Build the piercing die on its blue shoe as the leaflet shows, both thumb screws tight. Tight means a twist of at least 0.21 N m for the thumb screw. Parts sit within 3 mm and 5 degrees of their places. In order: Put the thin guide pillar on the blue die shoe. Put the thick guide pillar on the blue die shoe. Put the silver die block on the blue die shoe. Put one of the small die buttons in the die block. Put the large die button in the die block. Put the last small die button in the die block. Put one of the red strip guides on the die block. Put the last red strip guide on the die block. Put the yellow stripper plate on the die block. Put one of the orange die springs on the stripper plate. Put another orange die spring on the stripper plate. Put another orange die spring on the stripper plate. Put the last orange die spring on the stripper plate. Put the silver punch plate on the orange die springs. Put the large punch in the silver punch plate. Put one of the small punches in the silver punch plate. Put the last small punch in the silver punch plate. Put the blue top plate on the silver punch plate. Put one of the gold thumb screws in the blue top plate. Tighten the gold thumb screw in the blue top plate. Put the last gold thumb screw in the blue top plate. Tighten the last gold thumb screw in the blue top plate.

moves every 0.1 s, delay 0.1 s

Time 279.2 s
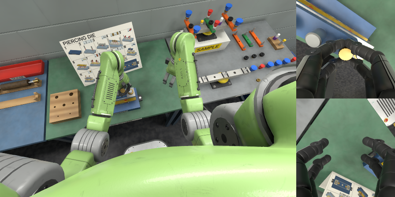C568 R529664351500600500449500414061t518462646i518538647m482538647r482462647e540620277 L461672335499600500586501552000t519504646i518493646m482495646r482507645e450620259 E487567

L500499499500556500500
L500499499500556500500t499492496i500513494m500513494r500488495
L500499499500556500500t499500498i500504497m500503497r500497498
L500499499500544500500t499509500i500494500m500492500r500506500
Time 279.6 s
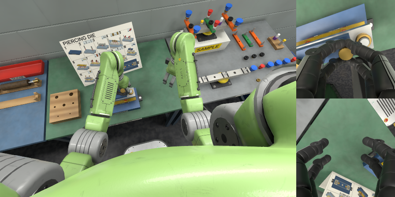C568 R529664351500600500449500414061t518462646i518538647m482538647r482462647e540620276 L461672335500600500596500471000t519505646i518493646m482495646r482507646e450617259 E487567

L500499499500522500500t499512501i500490501m500489501r500510501
Lt499512501i500489501m500488501r500510501
Lt500507501m500491501r500508501
Lt500501500i500498500m500497500r500502500
